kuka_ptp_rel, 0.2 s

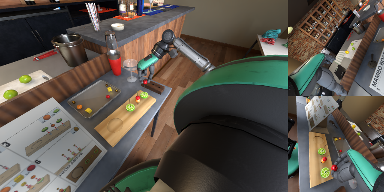R joints -2 64 18 109 97 -88 -43, 380 -358 159, -7 3 -100, 51 86 -2, 8, tips 15 31 125, 15 64 125, 6 45 65, -10 42 58, -22 41 52. L joints 84 121 -39 123 115 -67 -7, 320 422 454, 35 10 -93, -91 28 -31, 96, tips 15 12 123, 21 -106 124, 4 -106 125, -13 -107 122, -28 -104 102. Torso joints 332. Base. Head -43 46. Camera 79 -55 508, 48 -47 -74, -68 -73 3

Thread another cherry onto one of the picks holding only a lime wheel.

R: PTP_REL {A1 -0.15, A2 -0.51, A3 -1.08, A4 -0.28, A5 -0.81, A6 0.93, A7 -0.62}
R: GRIP(0.0)
